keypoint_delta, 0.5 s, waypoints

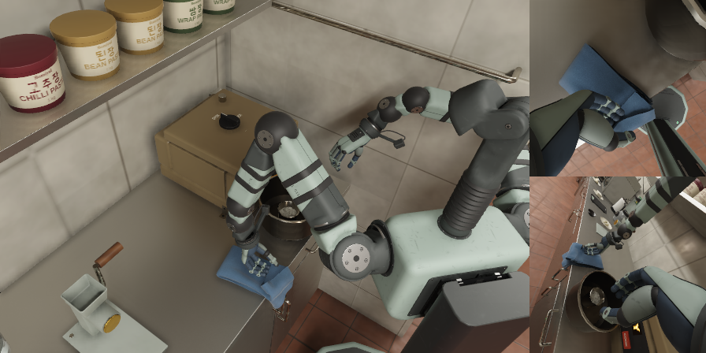R 268 811 870, -9 99 -4, -93 -10 -35, 28, tips 13 19 105, 17 60 105, 3 59 106, -10 60 102. L 63 1008 654, 77 56 -29, 53 -83 -20, 29, tips 12 -18 104, 18 -60 105, 3 -61 105, -10 -61 102. Camera 1086, 3 71 71, 100 -5 0

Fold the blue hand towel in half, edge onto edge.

R501500500495500498504501501t501500499i500501499m500500500r500500501 L511503496507485497506495498t500501500i500499500m500499500r500498500
